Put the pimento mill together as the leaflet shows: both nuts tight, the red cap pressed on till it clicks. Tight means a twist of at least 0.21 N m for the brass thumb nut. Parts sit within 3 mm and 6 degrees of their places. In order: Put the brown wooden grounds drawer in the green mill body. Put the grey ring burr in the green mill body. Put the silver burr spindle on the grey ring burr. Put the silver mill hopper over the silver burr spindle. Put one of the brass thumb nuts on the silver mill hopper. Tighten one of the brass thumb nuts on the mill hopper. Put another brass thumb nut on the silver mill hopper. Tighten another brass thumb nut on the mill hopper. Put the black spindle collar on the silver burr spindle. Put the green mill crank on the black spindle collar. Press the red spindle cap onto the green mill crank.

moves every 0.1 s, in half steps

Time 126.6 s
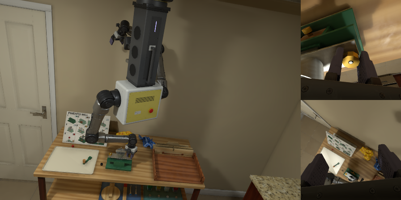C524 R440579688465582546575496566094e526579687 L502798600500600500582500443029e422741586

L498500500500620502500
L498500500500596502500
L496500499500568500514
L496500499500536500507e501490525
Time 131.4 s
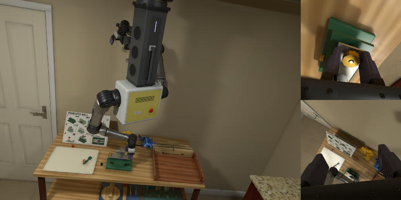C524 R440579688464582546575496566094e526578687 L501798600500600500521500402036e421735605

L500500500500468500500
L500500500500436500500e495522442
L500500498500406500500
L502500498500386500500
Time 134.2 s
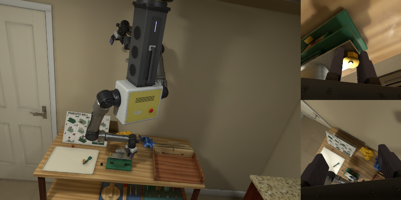C524 R440579688465582546575496566094e526578687 L502798601501600501568500426027e421739592

L496500497500596502500
L496500499500568502514
L496500499500536502509
hold
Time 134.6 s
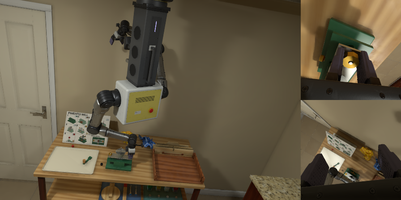C524 R440579688465582546575496566094e526579687 L501798600500600500521500402031e421735604

hold
L502498500500494500500
L502498500500470500500
L502500500500438500500
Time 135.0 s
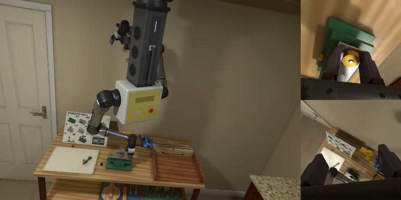C524 R440578688464582546575496566094e526579687 L501798600500600500529500404036e421736602

L502500500500406500500e497530416
L500500500500384500500
L500500498500376500500
L500500500502374500500
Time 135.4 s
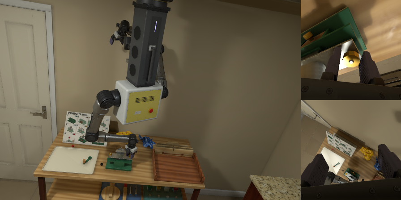C524 R440579688464582546575496566094e526579687 L501798600500600499587500450036e422742584

L500500500502374500500
L500500500502374500500
L502500502502376500500
L502500500500380500500
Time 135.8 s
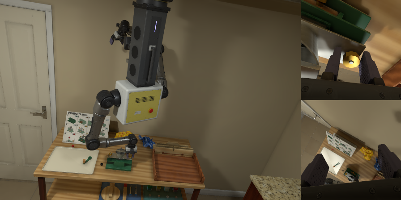C524 R440579688464582546575496566094e526579687 L501798600500600500593500537036e428744565

L500500500500402500500e540500426
L500500500502432500500
L500500500502466500500
L500500500500488500500
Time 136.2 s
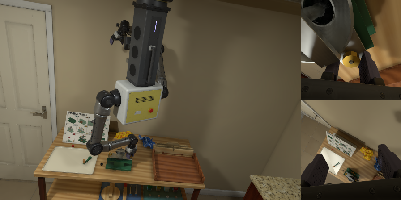C524 R440579688464582546575496566094e526579687 L501798600500600500562500579036e435744554

L500500502
hold
L500500500500500500464
L500500500
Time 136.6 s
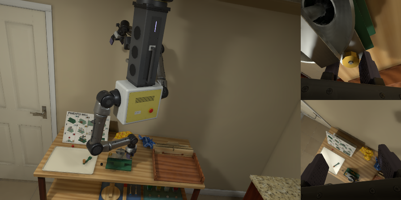C524 R440579688464582546575496566094e526579687 L501798600500600500561500579036e435744554

hold
hold
hold
hold
L500500500502506500500
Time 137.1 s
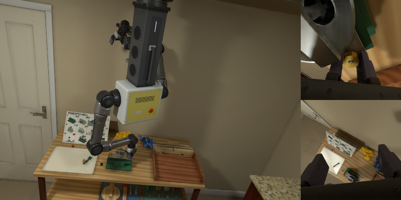C524 R440579688464582546575496566094e526579687 L501798600500600500561500579027e435744554

L500500500502532500500
L500500500500564500500
L500500500500594500500
L500500500500614500500
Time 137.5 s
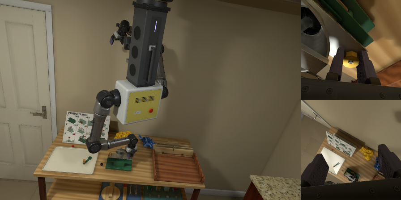C524 R440579688464582546575496566094e526579687 L501798600500600500587500549027e430744562

L500500500500624500500
L500500500500626500500
L498500500502626500500e474484593
L498500500502626500500
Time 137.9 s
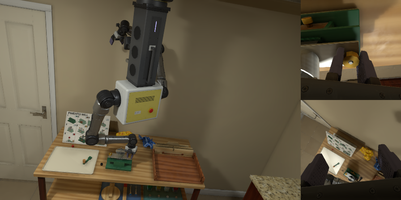C524 R440579688464582546575496566094e526579687 L501798600500600500593500463027e423742581

L498500500500626500500
L498500500500622502500
L498500500500598502500
L496500499500568502515
